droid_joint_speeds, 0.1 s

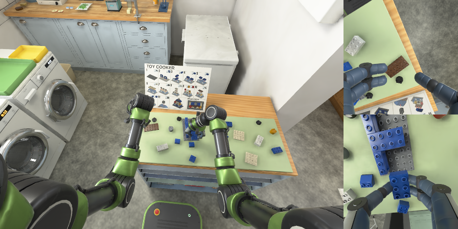R joints -8 10 92 39 -94 104, 520 -86 90, 0 -1 -100, 1 -100 1, 20, tips 0 -20 146, 12 17 147, -12 19 147. L joints -7 9 103 -36 -94 -120, 543 227 150, 0 -1 -100, 49 87 0, 44, tips 0 31 129, 12 -30 130, -12 -30 131. Torso joints 784. Base. Camera 106 7 898, 56 5 -83, 9 -100 0

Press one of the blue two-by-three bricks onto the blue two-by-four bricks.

[0.13, 0.20, -0.52, 0.00, 0.10, -0.40, 0.96, 0.000, 0.000, 0.000, 0.000, 0.000, 0.000, 0.000, 0.000, 0.000, 0.00, 0.00, 0.00, 0.00, 0.00, 0.00, 0.65, 0.000, 0.000, 0.000, 0.000, 0.000, 0.000, 0.000, 0.000, 0.000, 0.000, 0.000, 0.000, 0.00]
